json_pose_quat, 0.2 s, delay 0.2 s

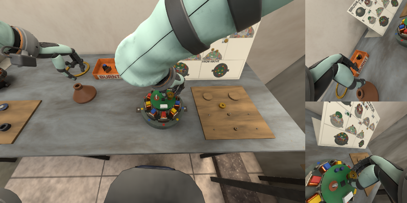R 428 -38 948, -2 -1 -100, 55 -84 0, 18, tips 14 24 104, 21 55 106, 6 54 105. L 465 274 1001, 0 0 -100, -97 26 0, 16, tips 13 -19 104, 13 -59 105, 6 -36 62. Base. Head 3 41. Camera 214 7 1232, 54 4 -84, 6 -100 -1
{"right": {"position": [0.428, -0.038, 0.948], "rotation": [0.000, 0.959, 0.285, -0.008], "gripper": 0.018, "thumb": [0.014, 0.024, 0.104], "index": [0.021, 0.055, 0.106], "middle": [0.006, 0.054, 0.105]}, "left": {"position": [0.465, 0.274, 1.001], "rotation": [0.001, 0.607, -0.794, -0.001], "gripper": 0.016, "thumb": [0.013, -0.019, 0.104], "index": [0.013, -0.059, 0.105], "middle": [0.006, -0.036, 0.062]}, "base": [0.000, 0.000, 0.000], "head": [0.059, 0.721]}

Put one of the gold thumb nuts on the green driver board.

{"right": {"position": [0.430, -0.038, 0.949], "rotation": [0.003, 0.989, 0.148, 0.000], "gripper": 0.003, "thumb": [0.015, 0.040, 0.100], "index": [0.019, 0.044, 0.102], "middle": [0.005, 0.046, 0.103]}, "left": {"position": [0.466, 0.273, 1.002], "rotation": [0.000, 0.607, -0.794, -0.001], "thumb": [0.014, -0.019, 0.104], "middle": [0.005, -0.037, 0.062]}, "head": [0.059, 0.722]}
